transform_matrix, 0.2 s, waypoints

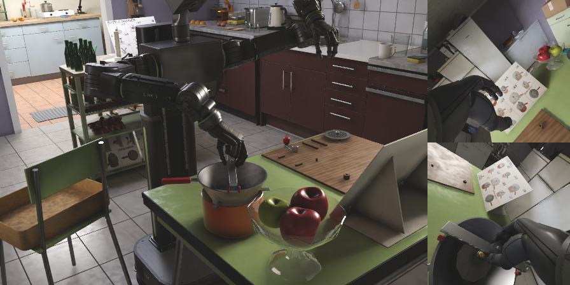R 619 -191 188, 0 -2 -100, 72 70 -1, 19, tips 12 23 104, 20 53 106, 5 55 105, -9 36 49, -18 35 44. L 522 257 399, 25 -5 -97, -95 17 -26, 42, tips 12 -12 104, 20 -66 105, 5 -67 105, -8 -34 55, -18 -33 50. Camera 1502 -818 671, -78 51 -37, 56 83 -4
right matrix: -0.697 0.717 0.001 0.619 0.717 0.697 -0.020 -0.191 -0.015 -0.014 -1.000 0.188; gripper: 0.019; thumb: 0.012 0.023 0.104; index: 0.020 0.053 0.106; middle: 0.005 0.055 0.105; ring: -0.009 0.036 0.049; little: -0.018 0.035 0.044
left matrix: -0.178 -0.951 0.254 0.522 -0.984 0.170 -0.052 0.257 0.006 -0.259 -0.966 0.399; gripper: 0.042; thumb: 0.012 -0.012 0.104; index: 0.020 -0.066 0.105; middle: 0.005 -0.067 0.105; ring: -0.008 -0.034 0.055; little: -0.018 -0.033 0.050

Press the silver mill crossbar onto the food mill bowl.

right matrix: -0.704 0.710 0.004 0.619 0.709 0.704 -0.028 -0.190 -0.023 -0.017 -1.000 0.181; gripper: 0.004; thumb: 0.014 0.030 0.102; index: 0.020 0.050 0.104; middle: 0.005 0.052 0.104; little: -0.018 0.034 0.044
left matrix: -0.183 -0.950 0.251 0.522 -0.983 0.177 -0.047 0.257 0.001 -0.256 -0.967 0.399; gripper: 0.043; thumb: 0.013 -0.012 0.104; middle: 0.005 -0.066 0.105; ring: -0.009 -0.035 0.054
